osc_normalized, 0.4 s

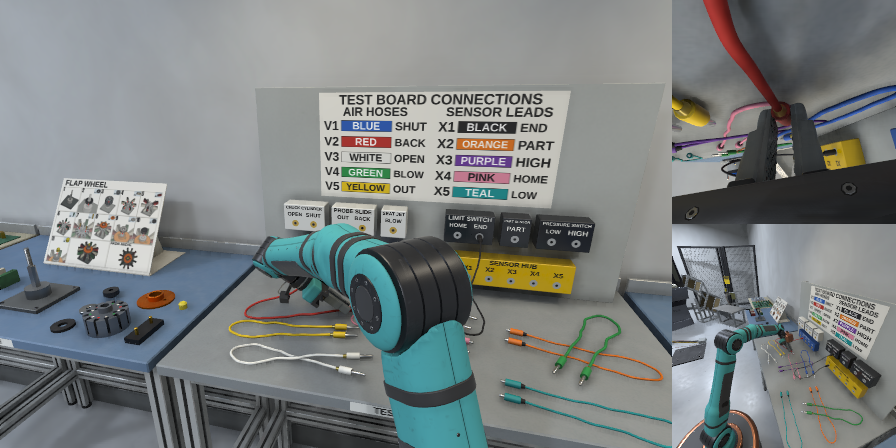R 731 278 27, 16 -75 -65, 98 21 0, 13. Base. Camera -167 163 563, 93 14 -33, 14 -99 -1

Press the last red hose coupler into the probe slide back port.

[0.048, -0.009, 0.398, 0.028, -0.002, 0.087, 0.99, 0.000, 0.000, 0.000]
